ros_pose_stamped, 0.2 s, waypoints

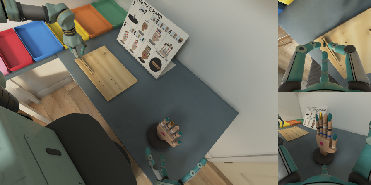R 357 -145 164, 76 64 0, 56 -66 -50, 142, tips 0 -109 127, 96 55 129, -96 55 129. L 352 568 58, 0 0 -100, 100 -1 0, 24, tips 0 20 146, 17 -10 147, -17 -10 146. Base. Camera 199 -54 690, 38 29 -88, 75 -65 11
right_pose: {position: {x: 0.3566, y: -0.1448, z: 0.1641}, orientation: {x: -0.705, y: -0.063, z: -0.578, w: 0.406}}
right_gripper: {position: 0.1421}
right_thumb: {thumb_x: 0.0000, thumb_y: -0.1091, thumb_z: 0.1274}
right_index: {index_x: 0.0956, index_y: 0.0553, index_z: 0.1286}
right_middle: {middle_x: -0.0956, middle_y: 0.0553, middle_z: 0.1286}
left_pose: {position: {x: 0.3524, y: 0.5676, z: 0.0582}, orientation: {x: 0.709, y: 0.705, z: 0.002, w: 0.000}}
left_gripper: {position: 0.0240}
left_thumb: {thumb_x: 0.0000, thumb_y: 0.0199, thumb_z: 0.1465}
left_index: {index_x: 0.0173, index_y: -0.0100, index_z: 0.1468}
left_middle: {middle_x: -0.0174, middle_y: -0.0101, middle_z: 0.1465}
base: {forward: 0.0000, left: 0.0000, turn_left: 0.000}

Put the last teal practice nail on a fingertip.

right_pose: {position: {x: 0.3565, y: -0.1448, z: 0.1641}, orientation: {x: -0.705, y: -0.063, z: -0.579, w: 0.406}}
right_thumb: {thumb_x: 0.0000, thumb_y: -0.1092, thumb_z: 0.1273}
right_index: {index_x: 0.0953, index_y: 0.0550, index_z: 0.1289}
right_middle: {middle_x: -0.0953, middle_y: 0.0550, middle_z: 0.1289}
left_pose: {position: {x: 0.3535, y: 0.5671, z: 0.0494}, orientation: {x: 0.709, y: 0.705, z: -0.002, w: 0.001}}
left_gripper: {position: 0.0243}
left_thumb: {thumb_x: 0.0000, thumb_y: 0.0200, thumb_z: 0.1465}
left_index: {index_x: 0.0176, index_y: -0.0100, index_z: 0.1468}
left_middle: {middle_x: -0.0176, middle_y: -0.0102, middle_z: 0.1464}
base: {forward: -0.0001, left: 0.0001, turn_left: 0.000}
